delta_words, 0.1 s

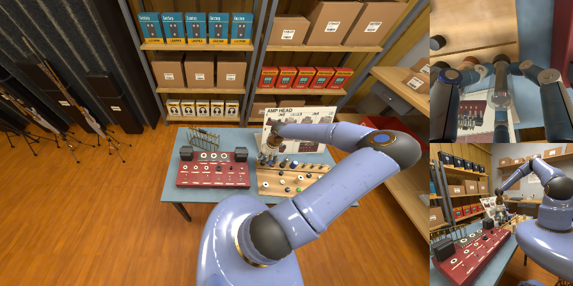R 287 714 431, 1 100 0, -71 0 70, 24, tips 0 -20 146, 17 10 146, -18 10 146. Base. Head 0 52. Camera 791, 0 79 61, 100 0 0

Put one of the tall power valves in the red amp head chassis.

R left 5 up 37 cw 1 close 15t500516492i478488488m522488487 B500500500
